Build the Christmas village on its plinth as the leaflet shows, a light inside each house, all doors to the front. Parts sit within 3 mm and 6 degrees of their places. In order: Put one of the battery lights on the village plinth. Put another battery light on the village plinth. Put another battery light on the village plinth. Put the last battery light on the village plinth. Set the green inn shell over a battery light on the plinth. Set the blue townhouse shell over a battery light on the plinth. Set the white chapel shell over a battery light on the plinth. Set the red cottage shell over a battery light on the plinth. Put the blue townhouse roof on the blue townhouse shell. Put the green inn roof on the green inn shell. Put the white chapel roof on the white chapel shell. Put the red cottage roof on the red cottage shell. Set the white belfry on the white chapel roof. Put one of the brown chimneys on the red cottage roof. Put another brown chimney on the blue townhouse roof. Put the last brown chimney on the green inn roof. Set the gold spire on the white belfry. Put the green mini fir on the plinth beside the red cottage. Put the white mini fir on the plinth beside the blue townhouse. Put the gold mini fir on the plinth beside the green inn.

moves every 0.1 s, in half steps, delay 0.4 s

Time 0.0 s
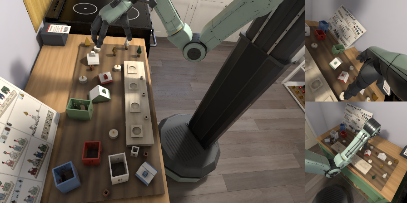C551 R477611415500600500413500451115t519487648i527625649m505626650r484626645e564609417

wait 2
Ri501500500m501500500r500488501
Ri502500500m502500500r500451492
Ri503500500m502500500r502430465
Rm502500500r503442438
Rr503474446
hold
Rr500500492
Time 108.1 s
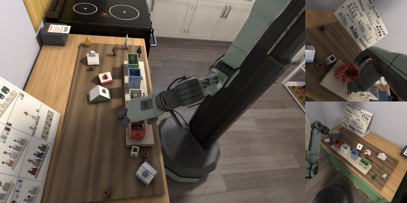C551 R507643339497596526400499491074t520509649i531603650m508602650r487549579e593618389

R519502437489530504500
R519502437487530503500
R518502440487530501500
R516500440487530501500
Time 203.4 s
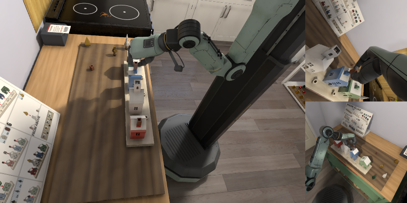C551 R502623397485590542401488490002t520542649i521572650m508554578r487551569e607620405

hold
hold
hold
R500500500500498500500
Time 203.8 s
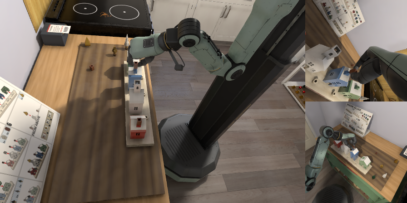C551 R502623396485590541401489489002t520542649i521572650m508554578r487551569e607620405

hold
hold
hold
R500502502
R500502502500502500500
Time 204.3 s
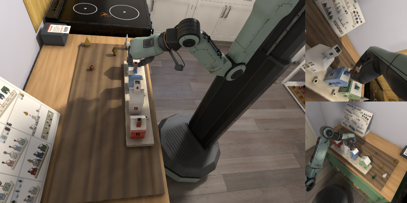C551 R502623396485590541401489488002t520542649i521572650m508554578r487551569e608620405

R502502500
R502502500
R502502500
R502504500
hold
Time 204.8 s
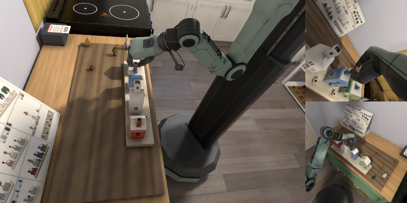C551 R502623397485590541401489489002t520542649i521572650m508554578r487551569e608620405

R500504502
R500504502
R500504500
R500504500
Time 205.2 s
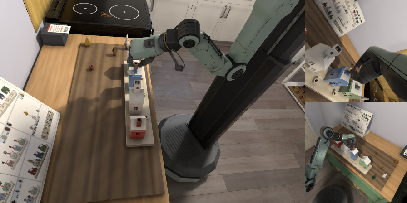C551 R502624397485590541401489489002t520542649i521572650m508554578r487551569e608620405

hold
R500502500
R500502498
R498502498
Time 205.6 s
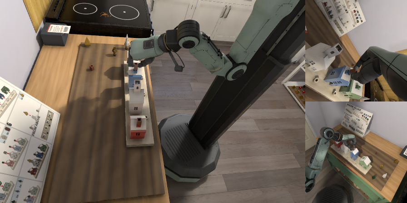C551 R502625397485590541401489489002t520542649i521572650m508554578r487551569e609620405

R498502500
R500504500
R500506500
R500504500
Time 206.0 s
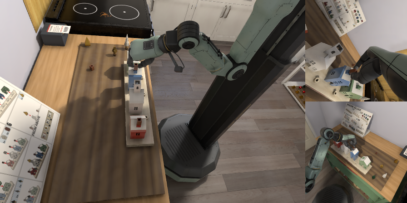C551 R502625397485590541401489489002t520542649i521572650m508554578r487551569e609620405

R500504500
R500504500
R500500500
hold
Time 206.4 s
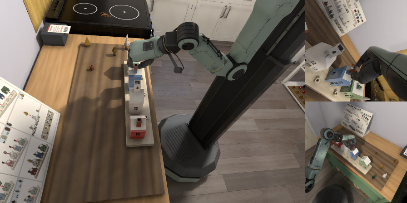C551 R502626397485590541401489489002t520542649i521572650m508554578r487551569e610620405

hold
hold
hold
hold
Ri500495498
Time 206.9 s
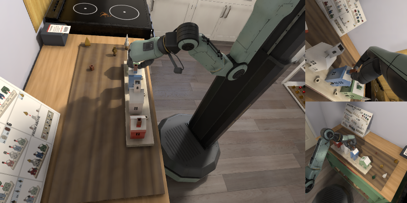C551 R502626397485590541401489489002t520542649i521572650m508554578r487551569e610620405

Rt500502499i500498499
Rt500499500i501500500
Ri500501500
Rt500499500
Rt500499500i499501500
Rt500498500i499502500
Rt500494500i499505500m500500502r500499502
Rt500491500i499508500m500499506r500498506
Rt500491500i499508500m500500505r500499507
Rt500494500m499502505r500499507
Ri500502500m499501504
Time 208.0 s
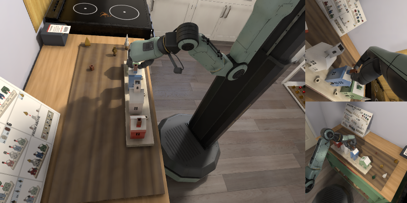C551 R502626397485590541401489489007t520539649i521575650m508554578r487551569e610620405

Rr500500503
R500496500m500500502
R500490500m500500502r500500501
R500480500
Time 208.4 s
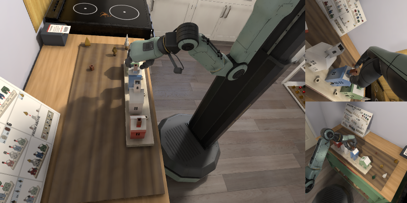C551 R502626397485590541401489489021t519529649i520584650m508554584r487549577e610620405

R498472500m500499502
R496466501500502498500
R491460504500504498500
R473472512498510498500m500500501
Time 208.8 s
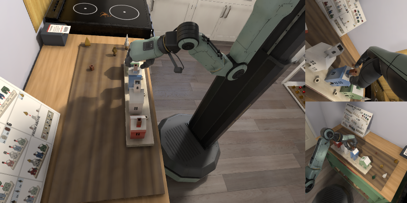C551 R502625397485590541401489489021t519529649i520584650m508554587r487549579e608620405

R451492526498518498500
R432508536499524496500
R423516540499526496500
R418518543501528496500
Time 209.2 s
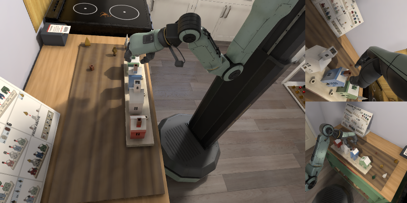C551 R500617397486590541401489491021t519529649i520584650m508553589r487548580e600620402

R415518548500530498500
R413516550498530498500
R413514550498530498500
R413516548500530498500
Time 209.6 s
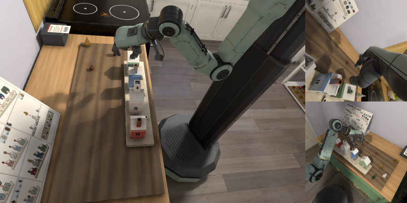C551 R485619405497591542401493509021t519529649i520584650m508553589r487548580e583617399

R416522546500528498500
R423530542500526498500
R431540533500524500500
R440552529500520500500
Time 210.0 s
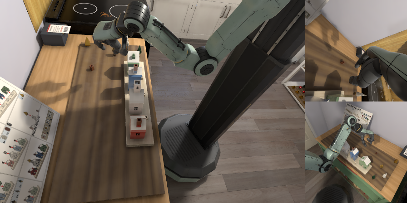C551 R467623416511591540406497533021t519529649i520584650m508553589r487548580e563609399

R452566524500514500500
R465578519500508502500
R481578510500504502500
R493570503
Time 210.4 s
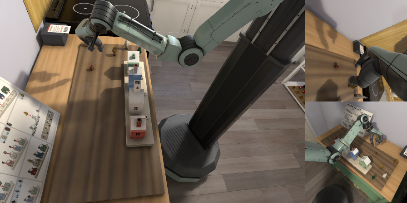C551 R451631425521591537414499551021t519529649i520584650m508553589r487548580e547600400

R500558500
R504548501
R504538501
R504528499
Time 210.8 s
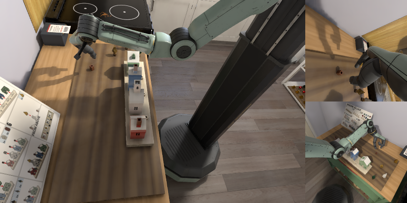C551 R444646429525590535418501557021t519529649i520584650m508553589r487548580e543596401

R500518498
R500512498
hold
hold
